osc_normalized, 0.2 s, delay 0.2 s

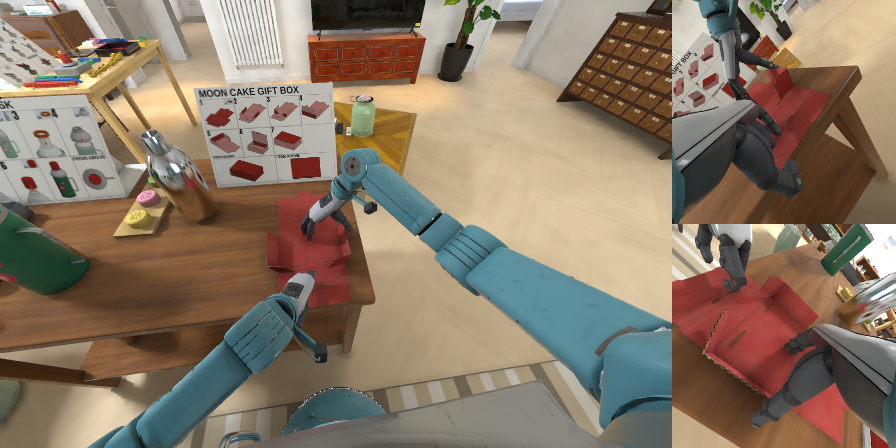R 552 -60 784, 0 -14 -99, 4 99 -14, 96, tips 16 -12 123, 21 106 124, 4 108 125. L 373 23 762, 7 -2 -100, -94 34 -7, 28, tips 15 -17 107, 16 -77 107, 6 -44 74. Base. Camera 172 -13 1285, 63 -11 -77, -17 -99 0

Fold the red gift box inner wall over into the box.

[0.000, 0.000, 0.000, 0.000, 0.000, 0.000, -1.00, 0.000, 0.000, 0.000, 0.000, 0.000, 0.000, 0.000, 0.000, 0.000, 0.015, 0.020, -0.028, 0.000, 0.000, 0.000, 0.41, 0.000, 0.000, 0.000, 0.000, 0.000, 0.000, 0.000, 0.000, 0.000, 0.000, 0.000, 0.000]
